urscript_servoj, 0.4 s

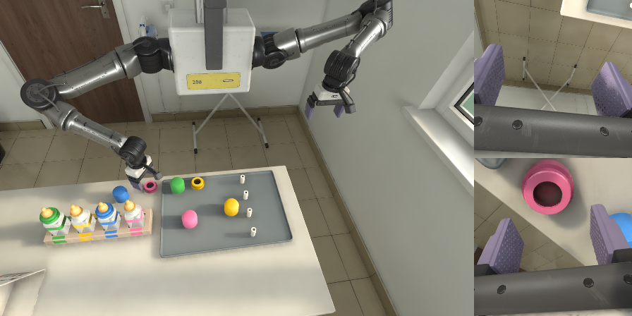R joints 73 69 -110 130 61 -68 8, 328 -309 55, 0 0 -100, 87 -50 0, 72. L joints -16 116 26 130 114 -80 48, 355 347 370, 0 0 -100, 0 -100 0, 94. Torso joints 346. Base. Camera 1008 -81 940, -64 14 -76, 15 99 5
servoj([1.2788, 1.2010, -1.9244, 2.2666, 1.0594, -1.1799, 0.1399]) # right
rq_move(59) # right
servoj([-0.2801, 2.0239, 0.4558, 2.2697, 1.9957, -1.3998, 0.8299]) # left
rq_move(0) # left
set_torso([0.346])
set_base([0.000, 0.000, 0.0000])

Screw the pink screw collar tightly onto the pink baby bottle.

servoj([1.2611, 1.1647, -1.9242, 2.2463, 1.0442, -1.1737, 0.1656]) # right
servoj([-0.2795, 2.0233, 0.4555, 2.2681, 1.9955, -1.4012, 0.8281]) # left
set_base([0.000, 0.000, 0.0001])
